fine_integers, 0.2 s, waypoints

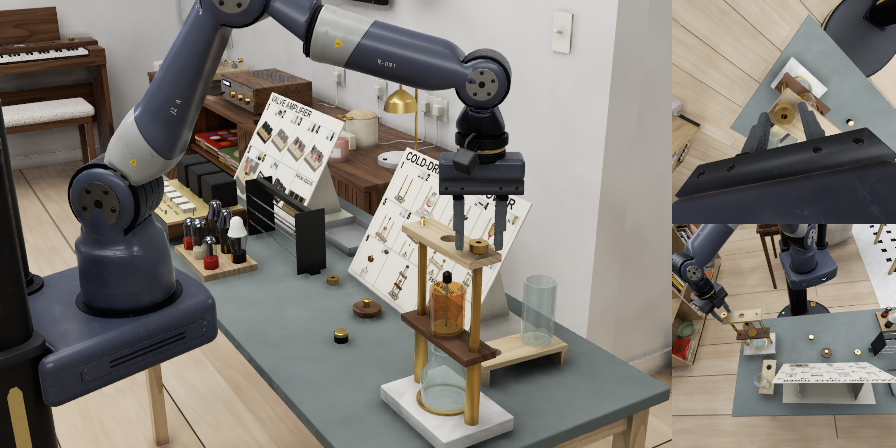R 366 -441 323, 0 -1 -100, -66 75 -1, 42. Base. Camera -497 -1098 762, 63 69 -36, 73 -68 -2
36589,-44137,32336,11001,-29393,218,4165,0,0,0

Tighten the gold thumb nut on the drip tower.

36609,-44186,32316,14838,-27681,222,4165,6,-4,0
